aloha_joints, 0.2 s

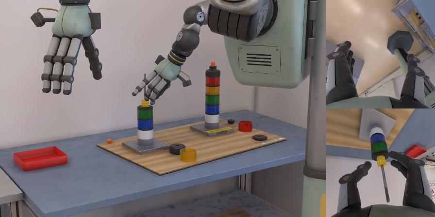R joints 106 70 -123 128 -50 -30 54, 522 -306 199, 53 4 -85, 9 99 10, 46, tips 0 -31 145, 23 28 146, 0 32 147, -23 92 138. L joints 14 130 -6 127 -72 37 -144, 339 446 405, 0 0 -100, 0 -100 0, 126, tips 0 76 145, 23 -74 147, 0 -74 147, -23 -74 147. Torso joints 796. Base. Camera -246 1357 608, 39 -89 -24, -92 -40 0
[0.243, 2.266, -0.099, 2.222, -1.260, 0.637, -2.510, 1.00, 0.000, 0.076, 0.145, 0.023, -0.074, 0.147, 0.000, -0.074, 0.147, -0.023, -0.074, 0.147, 1.855, 1.223, -2.143, 2.230, -0.866, -0.526, 0.951, 0.36, 0.000, -0.031, 0.145, 0.023, 0.028, 0.146, 0.000, 0.032, 0.147, -0.023, 0.092, 0.138, 0.796, 0.000, 0.000, 0.000]

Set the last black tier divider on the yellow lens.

[0.242, 2.266, -0.098, 2.222, -1.260, 0.637, -2.509, 1.00, 0.000, 0.076, 0.145, 0.023, -0.074, 0.147, 0.000, -0.074, 0.147, -0.023, -0.074, 0.147, 1.886, 1.351, -2.133, 2.329, -0.964, -0.504, 0.963, 0.52, 0.000, -0.042, 0.145, 0.023, 0.041, 0.146, 0.000, 0.043, 0.147, -0.023, 0.102, 0.130, 0.796, 0.000, 0.000, 0.000]
